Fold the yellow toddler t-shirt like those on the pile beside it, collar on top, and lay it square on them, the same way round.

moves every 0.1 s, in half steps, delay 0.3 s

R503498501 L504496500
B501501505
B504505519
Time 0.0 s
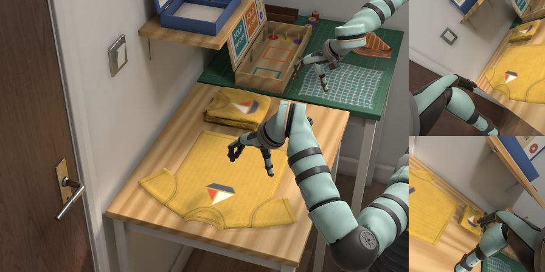C538 R572758645500600500421500561081t513490603i518589604m503590605e650689670 L524747543500600500579500439080t513510603i518411604m503411605e569738470

R502496499 B508510536
B511515550
B513518559
R498498494 B513518562
L503496497 B512516558
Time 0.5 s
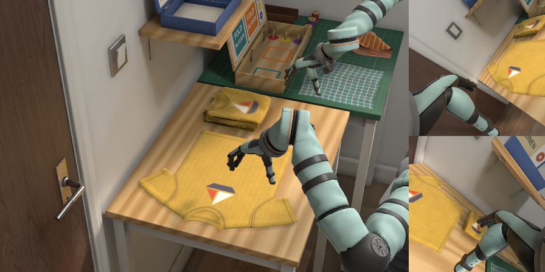C538 R560758635500600500415500553081t513490603i518589604m503590605e635689666 L523746529500600500585500447080t513510603i518411604m503411605e574738459

B510514548
B507510533
B503504516
hold
hold
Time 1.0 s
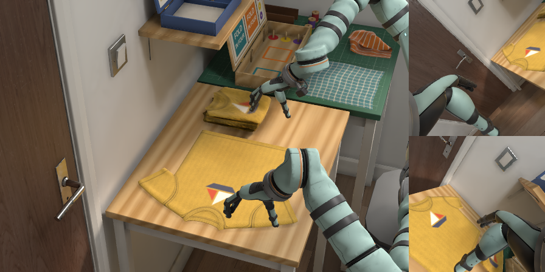C538 R539758608501600500407500536081t513490603i518589604m503590605e607689655 L522747497500600500593500464080t513510603i518411604m503411605e587738440

hold
hold
hold
hold
hold
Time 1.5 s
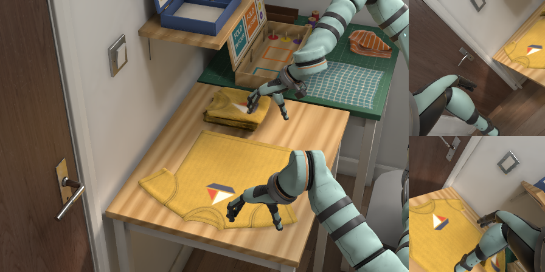C538 R539758608500600500406500535081t513490603i518589604m503590605e606689655 L523747497500600500594500465080t513510603i518411604m503411605e588738440

hold
R504498502498500500500
R505502494492502499500
R508508481482506496500e494508502
R513516467467512491500e493512507
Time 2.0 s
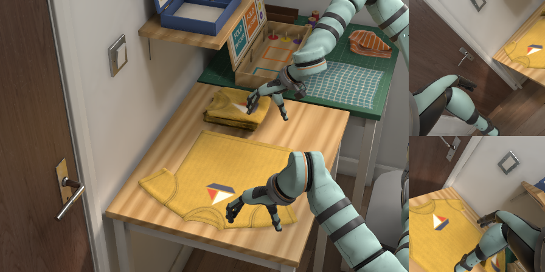C538 R539758608500600500406501535081t513490603i518589604m503590605e606689655 L523747497500600500594500465080t513510603i518411604m503411605e587738440

R520520452451518486500e491520515
R525518440436524481500e490528521
R528510427424534476500e490532525
R527496417411544467500e488538527
R523478416398554458500e489546533
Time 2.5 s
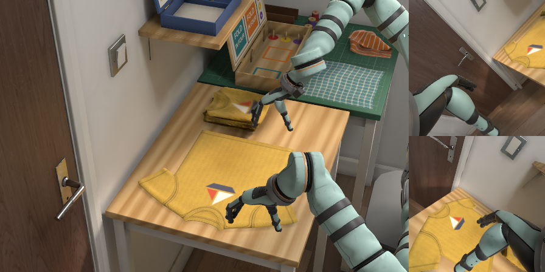C538 R542762596508593463413525543081t513490603i518589604m503590605e604693658 L523747496500600500594500465080t513510603i518411604m503411605e587738440

R514458423389564447500e491552537
R499440438382574436500e493556537
R479426462377580424500e495560539
R457420496374584412500e499566542
R438426531369588402500
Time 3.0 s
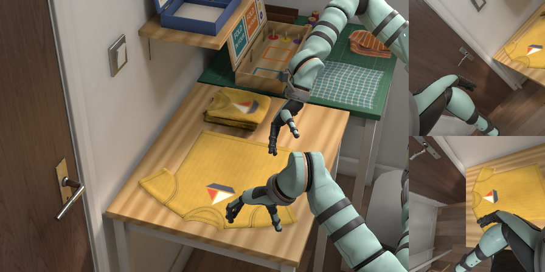C538 R545753572491520403462590522081t513490603i518589604m503590605e602704666 L523747497500600500594500465080t513510603i518411604m503411605e587738440

R427448568367590397500
R424476601365588393500
R430512624367588395500e515574539
R445546639369588399500e521564534
R468574641374588406500e523560530
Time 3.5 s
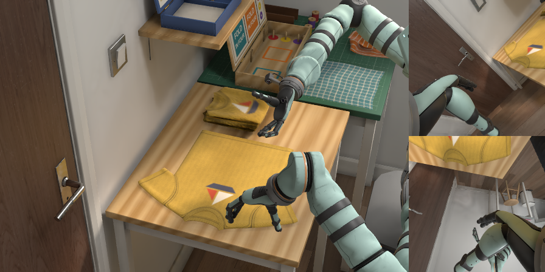C538 R525736585411474464518553417081t513490603i518589604m503590605e604720677 L523747497500600500594500465080t513510603i518411604m503411605e587738440

R491596637382590411500
R516608625393590419500
R537610609406588428500
R554608594420584436500
R567596577433580443500e525534516
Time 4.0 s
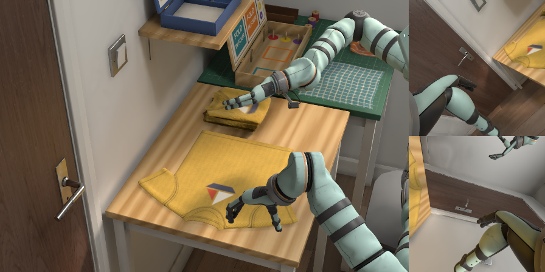C538 R518760623425560527442459430081t513490603i518589604m503590605e612736685 L523747497500600500594500465080t513510603i518411604m503411605e587738440

R571582560446572450500e523530512
R568568549458562457500e521524510
R561554535471552464500e515520507
R552540526480542472500e510516505
R540526519486530479500e508512503
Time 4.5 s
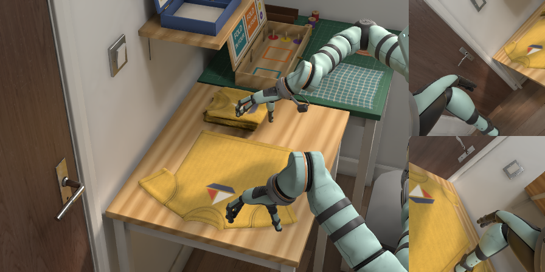C538 R537787642482598510402481510081t513490603i518589604m503590605e619744690 L523747497500600500594500465080t513510603i518411604m503411605e587738440

R525514512491518487500e504508502
R512504505496508494500
hold
hold
hold
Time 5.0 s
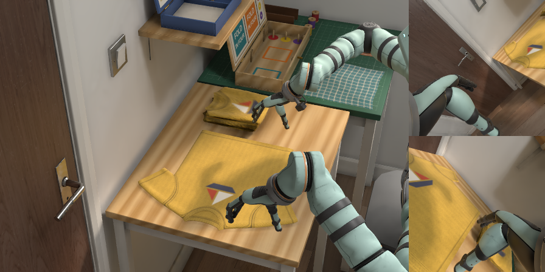C538 R546794646500600500406500535081t513490603i518589604m503590605e622747691 L523747497500600500594500465080t513510603i518411604m503411605e587738440

hold
hold
R504494500
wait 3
L502498500
L500504500502498500500
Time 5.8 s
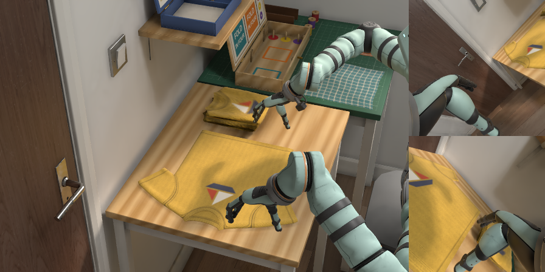C538 R546794646500600500406500535081t513490603i518589604m503590605e622747691 L523747497500600500594500465080t513510603i518411604m503411605e587738440

L494512502504494498500e492508503
L488522505506492496500e484516505
L485534511508490495500e482524505
Re498502498 L479544518509488493500e477532510
L476552526509488493500e469538515
L475558540509490493500e463540519
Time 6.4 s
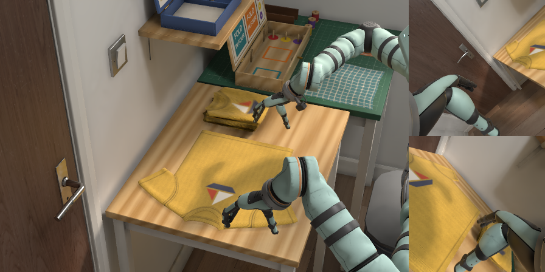C538 R546794646500600500406500535081t513490603i518589604m503590605e622747691 L520752498503600504595498470080t513510603i518411604m503411605e585742440

R504498502 L475562556511490491500e452542528
L476564572509492491500e447544535
L481564588507496493500e441540543
L486562601506500496500
L493556611504502496500e433526558
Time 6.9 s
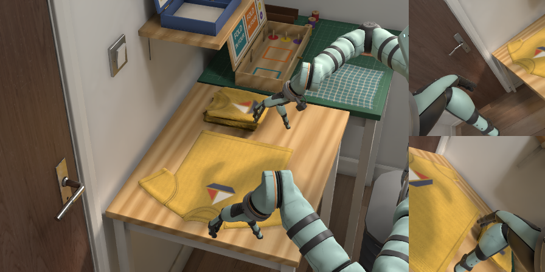C538 R546794646500600500406500535081t513490603i518589604m503590605e622747691 L513770511512598513597491479080t513510603i518411604m503410605e574752447

L502548618500504500500e431516566
L510542618496508504500e434508570
L515534613495510506500e438494571
L519528603495510508500e446488569
L521522589493510511500e453482566
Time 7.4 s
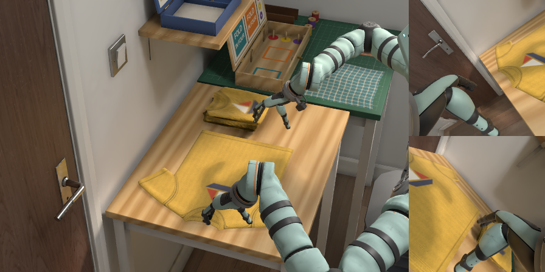C538 R546794646500600500406500535081t513490603i518589604m503590605e622747691 L511785541515598513597489477080t513510603i518411604m503410605e556757463

L522518574493510513500e461478561
L519514561493510513500e468474553
L516510547493508511500e474476546
L513506535495506510500e481480538
L510504521497506508500e488484525
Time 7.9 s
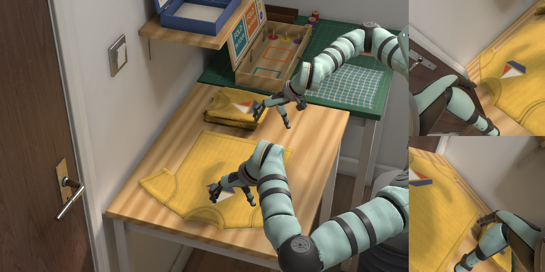C538 R546794646500600500406500535081t513490603i518589604m503590605e622747691 L515793564506600504595496469080t513510603i518411604m503410605e544751480

L507500511498504504500e493490515
hold
L502496500500500500500
hold
hold
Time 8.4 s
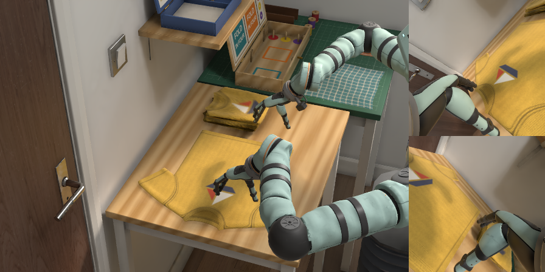C538 R546794646500600500406500535081t513490603i518589604m503590605e622747691 L517794569500600500594500465080t513510603i518411604m503410605e541747485

hold
hold
L504496498
L504494498
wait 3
R502504498t500505501i500495501m500495500 L502504500t500495501i500505501m500505500
R502512498t500510501i500490501m500489500 L502512498t500490501i500510501m500511500
R502518498t500511501i500488501m500488500 L502520498t500489501i500512501m500512500
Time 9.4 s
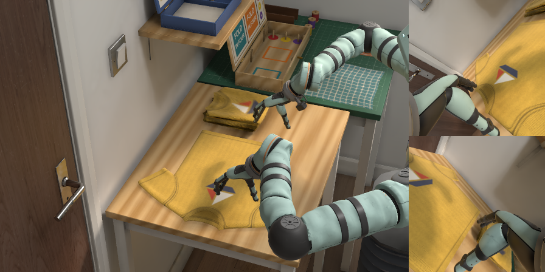C538 R546794646500600500406500535081t513490603i518589604m503590605e622747691 L517794569500600500594500465080t513510603i518411604m503410605e541747485

R502522498t500513500i500488500m500488500 L502522500t500487500i500512500m500512500
R502524498t500503500i500499500m500499500 L502524500t500497500i500501500m500501500
R502526498502502500500t500517500i500490500m500494500 L502526498t500484500i500510500m500505500
R502528498t500503500i500497500m500496500 L502528498t500497500i500503500m500504500
R502528498500500500500t500503500 L502528498t500497500
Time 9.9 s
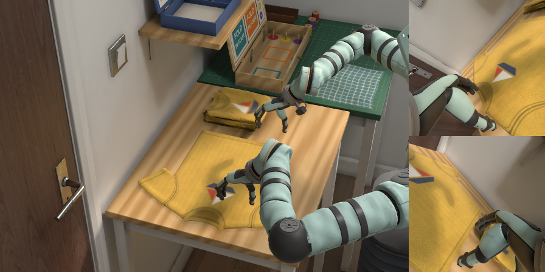C538 R546799646500600500406500535060t513503605i518575606m503576605e622750691 L517799569500600500594500465059t513497605i518425606m504424605e541751485

R502528498t500506499i500496499m500496499 L502528500t500495500i500503500m500503500
R502526498t500499500i500500499m500498500 L502528500t500501500i500500499
R502526498m500499500 L502526498
R502522498i500502500 L502522498i500498500
R502518498 L502518500
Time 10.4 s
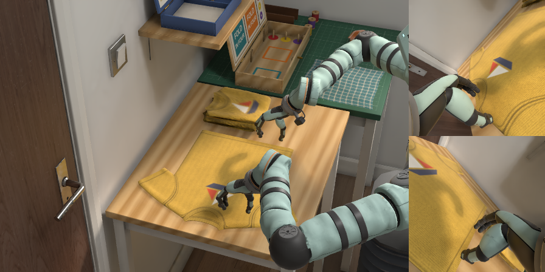C538 R546807646500600500406500535046t513512605i518569605m504571605e622756690 L517807569500600500594500465047t513489605i518430606m504428605e542756486

R502514498 L502514500
R502508500 L502506500
R502500500
hold
hold
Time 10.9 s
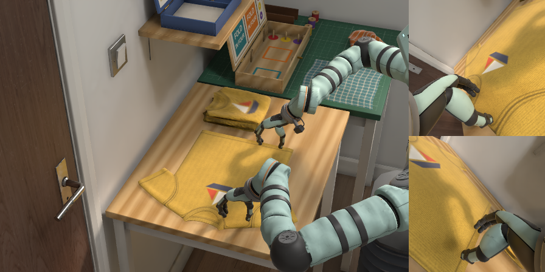C538 R546813645500600500406500535049t513509605i518571605m504571605e622759689 L517813569500600500594500465050t513492605i518429605m504429605e543759486

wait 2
R502498498 L502498498
R502500498 L502500498
R502502500
R502504500 L502498500
R502504500 L502500500
R502502500
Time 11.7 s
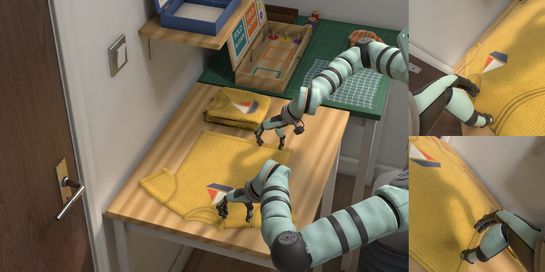C538 R546814645500600500406500535049t513509605i518570605m504571605e622759689 L517814569500600500594500465050t513492605i518429605m504429605e543760486

R502502498
R502502498 L502500500
R502502500
R502504500 L502502500
R502504500 L502502500
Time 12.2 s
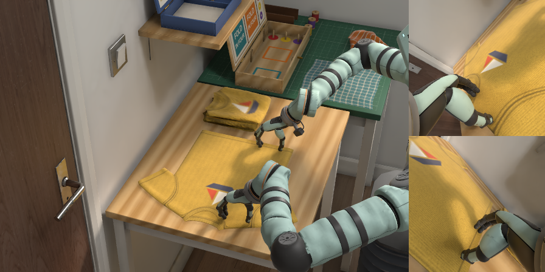C538 R546816645500600500406500535049t513509605i518570605m504571605e622760689 L517814569500600500594500465050t513492605i518429605m504429605e543760486

L500502500
Rt500499500 L500502500
Ri500500501
hold
hold
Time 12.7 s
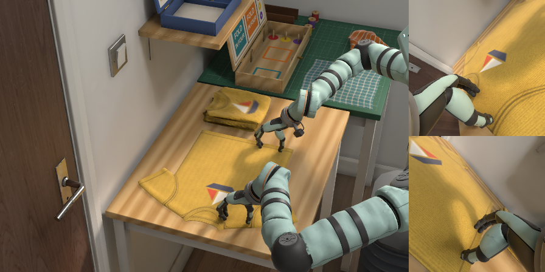C538 R546816645500600500406500535049t513509605i518570605m504571605e622761689 L517816569500600500594500465050t513492605i518429605m504429605e543761486

hold
Ri500501500m500501501
L502500500
R502502500 L502502500
Rt500499499
Li500501500m500501500
hold
Ri501501499 L502502500
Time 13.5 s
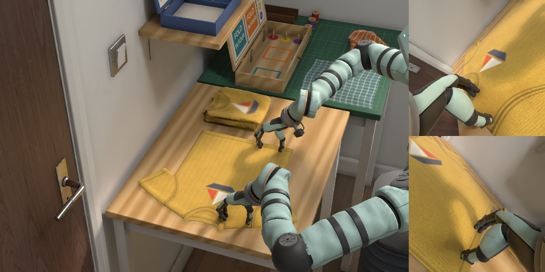C538 R546816645500600500406500535050t513508604i518570606m503571605e622761689 L517816569500600500594500465050t513492605i518429605m504429605e543761486

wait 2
Rt501499501i500501500 Lt500501499
hold
Ri499500501
R502504500
Ri500499500
hold
Lt500500501
Rt501500500
Rt500505500i500495500m500495500 Lt500493501i500505500m500505501
R502502500 Lt500495500m500505500
Ri500495500 Lm500505500
Rt500505500i500495500m500495500 Lt501496500i500505500m500505500
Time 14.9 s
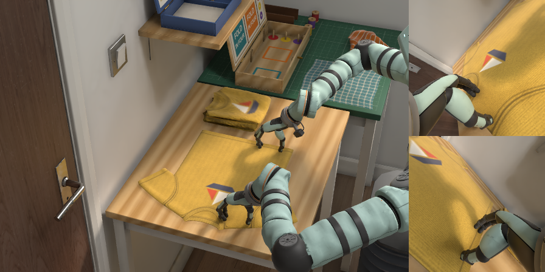C538 R546816645500600500406500535050t513508605i518571605m503570605e622761689 L517816569500600500594500465050t513492605i518429605m504430605e543761486

Ri500495500m500495500 Lt500496500i500505500m500505500
Rt500504500i500495500m500495500 Lt500496500i500505500m500505500
Rt500505500i500495500m500495500 Lt500496500i500505500m500505500
Ri500495500m500495500 Lt500495500i500506500m500505500
Rt500505500i500495500m500495500 Lm500505500
